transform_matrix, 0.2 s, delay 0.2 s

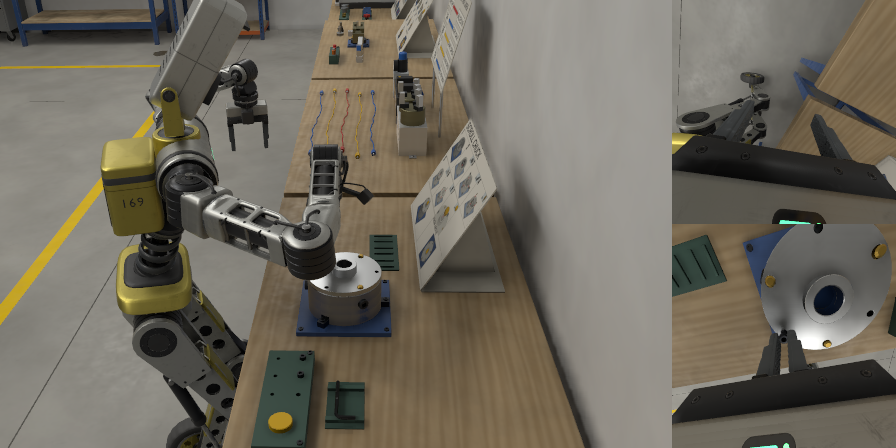R 334 -182 126, 0 0 -100, -29 -96 0, 11. L 234 358 165, 0 0 -100, 100 -7 0, 80. Base. Camera 51 -1472 912, 20 85 -48, 97 -24 -2
right matrix: 0.958 -0.288 -0.001 0.334 -0.288 -0.958 0.001 -0.182 -0.001 -0.001 -1.000 0.126; gripper: 0.011
left matrix: 0.065 0.998 0.000 0.234 0.998 -0.065 0.001 0.358 0.001 0.000 -1.000 0.165; gripper: 0.080
base: 0.000 0.000 0.000

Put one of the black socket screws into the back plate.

right matrix: 0.958 -0.288 0.000 0.335 -0.288 -0.958 0.002 -0.182 0.000 -0.001 -1.000 0.116; gripper: 0.000
left matrix: 0.065 0.998 0.000 0.234 0.998 -0.065 0.002 0.358 0.002 0.000 -1.000 0.165
